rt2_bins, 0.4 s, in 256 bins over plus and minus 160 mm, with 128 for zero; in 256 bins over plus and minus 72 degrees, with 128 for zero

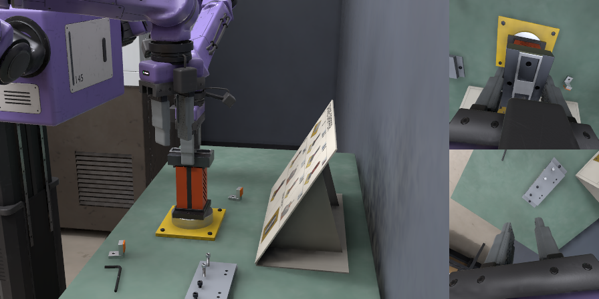R 461 -331 332, 0 0 -100, 54 84 0, 34. L 367 8 178, 0 -1 -100, -12 99 0, 58. Base. Camera 788 -1147 593, -27 91 -31, 96 28 0

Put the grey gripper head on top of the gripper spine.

0 128 128 128 128 128 128 163 128 128 126 128 128 128 61 128 128 128
